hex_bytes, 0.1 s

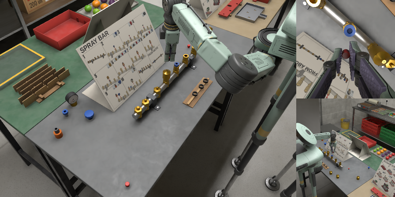R 95 693 868, -1 100 0, 7 0 -100, 13. Base. Camera 830, 0 75 67, 100 0 0

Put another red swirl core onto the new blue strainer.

8898187BC7FF807777EC3800800800
